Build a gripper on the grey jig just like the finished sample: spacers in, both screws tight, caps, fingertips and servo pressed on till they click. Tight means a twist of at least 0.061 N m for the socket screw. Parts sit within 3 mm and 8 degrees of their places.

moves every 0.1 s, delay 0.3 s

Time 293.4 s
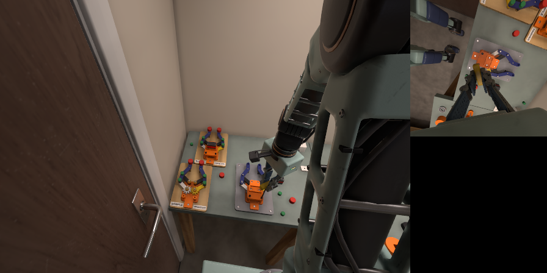C547 R554645334500600500460500592014e534505285

R500504500499530500500
R500503499500530500500
R499503499500529499500
R499503499500529499500
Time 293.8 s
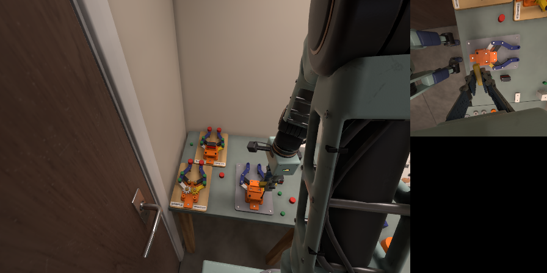C546 R554645335500600500503500600014e531506286

R500504500499530500500
R500504499500530500500
R500503499500529500500
R500503499500529500500
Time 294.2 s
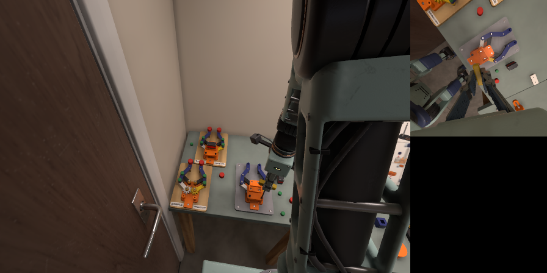C547 R554645334501600500546499589014e528506286

R500503500499530500500
R500504500499530500500
R500504499500530500500
R499503499500530499500
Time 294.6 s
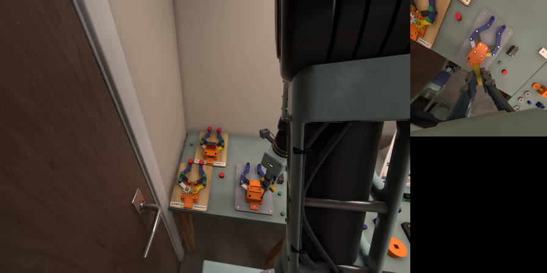C547 R554645334500600501579500562014e525507287

R499503500499530499500
R500503500499529500500
R500504499500530500500
R500504499500529500500
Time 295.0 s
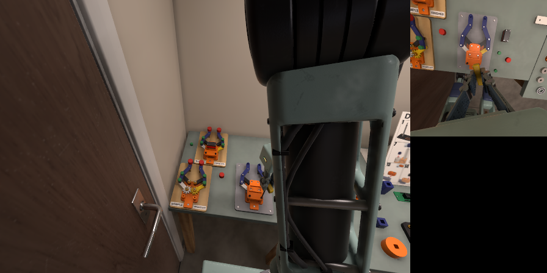C547 R554645334500600500598500521014e521508288

R500503500499530500500
R500503500499530500500
R499502500499524499500
R498499500
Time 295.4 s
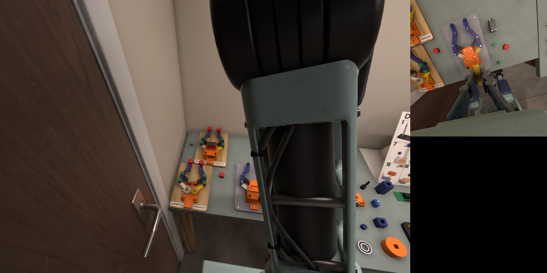C546 R554645334500600501597500478014e516510289

R499498500500500500500
R500499500500496500500
R501499500500496500500
R500498500
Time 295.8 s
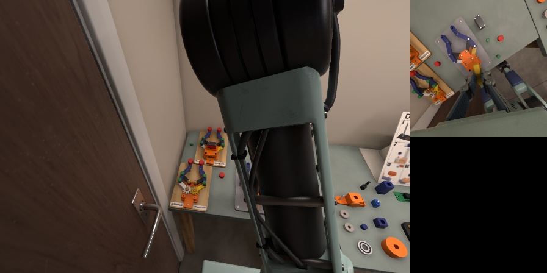C547 R553645334500600500588499453014e512512290

R500497500
R500498500
R500498500
hold
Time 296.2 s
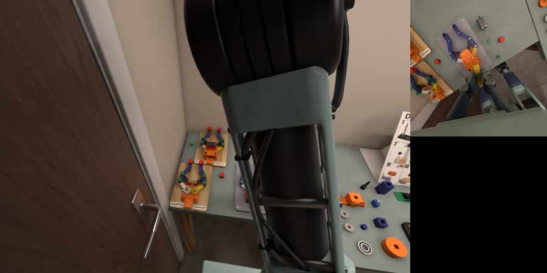C547 R554645334500600500590500457014e512511289

hold
hold
R500500500
hold
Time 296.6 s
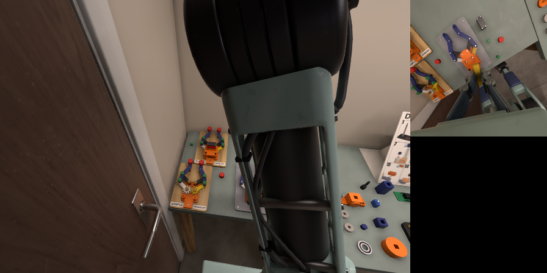C547 R554644334500600500590500457014e512511288

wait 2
R500500500500499500500
R500500500500485500500
R500500500500468500500
R501500500500459500500
R500500500500457500500
R500500500500456500500
R500500500500457500500
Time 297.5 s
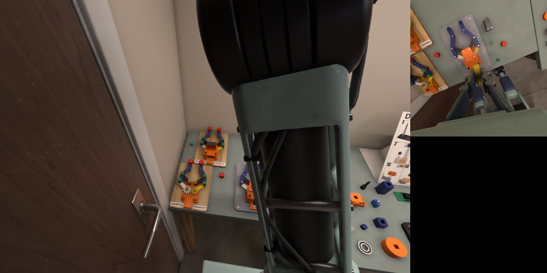C547 R554644334500600500596500472014e515510288

R500500500500456500500
R500499500500456500500
R500499500500456500500
R500500500500457501500
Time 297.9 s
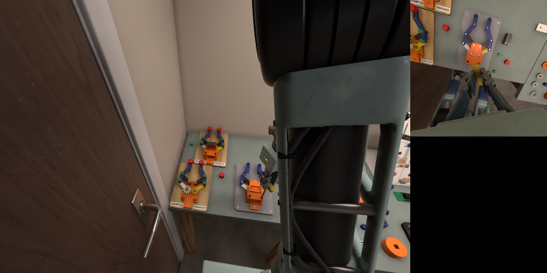C547 R554644334501600500593500536014e522507286

R501500500500457501500
R500500500500456500500
R500500500500457500500
R500500500500457500500
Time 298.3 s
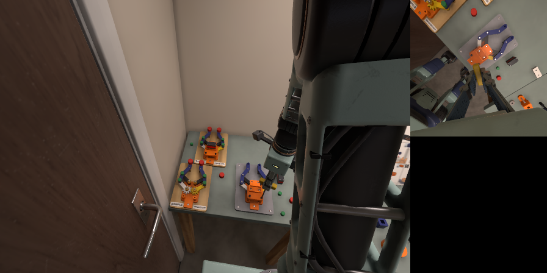C547 R554644334500600500544500590014e528506285

R500500500500457500500
R500500500500456500500
R500500500500456500500
R500500500500457500500
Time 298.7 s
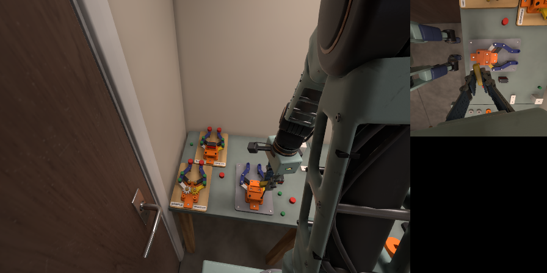C547 R554644334500600500479500598014e533505284

R500500500500457500500
R500500500500456500500
R499500500500457500500
R500499500500457500500
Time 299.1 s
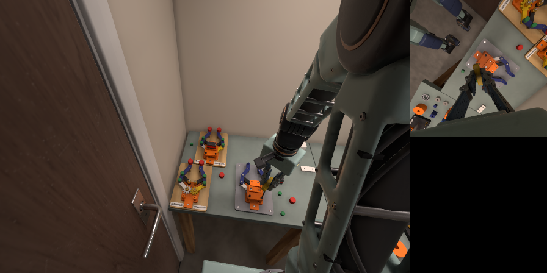C547 R554644334500600500429500570014e536504283

R500499500500457500500
R500500500500457500500
R500500500500456500500
R500500500500456500500
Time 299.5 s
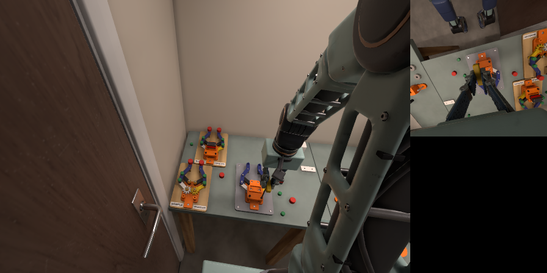C547 R554644334500600500400500503014e539504282

R500500500500457500500
R500500500500457500500
R500500500500456500500
R501500500500456500500
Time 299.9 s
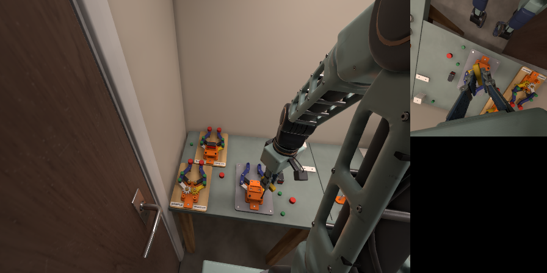C547 R554644334500600500420500441014e542504282

R500500500500456500500
R500500500500457500500
R500500500500471500500
R500500500500489500500
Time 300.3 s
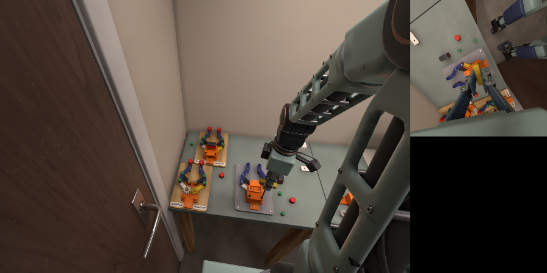C547 R554644334500600500472500404014e544504281

hold
hold
hold
hold
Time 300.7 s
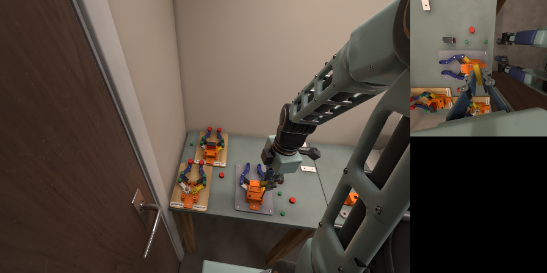C547 R554644334500600500515500401014e546504281

R500501500
R500502500
R500503500
hold
R500502500
R500502500
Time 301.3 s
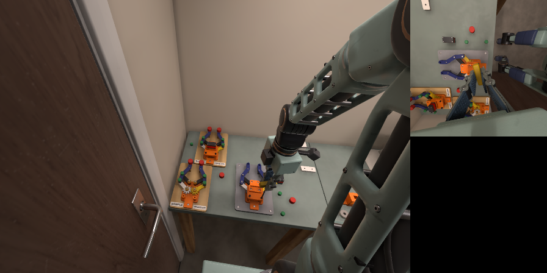C547 R554644334500600500515500401014e546504282

R501502501
R501502501
R500502500
R500503500
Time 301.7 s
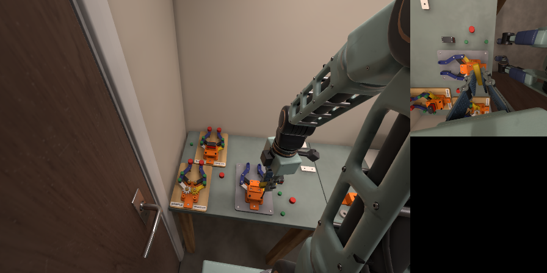C547 R554645334500600500515500401014e546504283

hold
R500502500
R500503500
hold
hold
